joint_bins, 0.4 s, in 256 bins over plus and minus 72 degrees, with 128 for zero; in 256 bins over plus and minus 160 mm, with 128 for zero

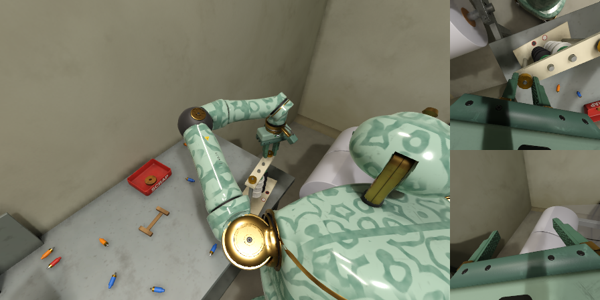R joints 26 4 13 144 148 107 144, 520 -342 1008, 92 -20 -34, -21 -98 2, 110. L joints 124 23 -105 99 -100 97 -124, 490 72 976, 0 0 -100, -23 97 0, 28. Torso joints 240. Base. Camera -115 312 1594, 72 -8 -69, -11 -99 1

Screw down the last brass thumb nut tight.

128 128 128 128 128 128 128 255 129 128 127 128 130 127 94 97 128 128 128 128
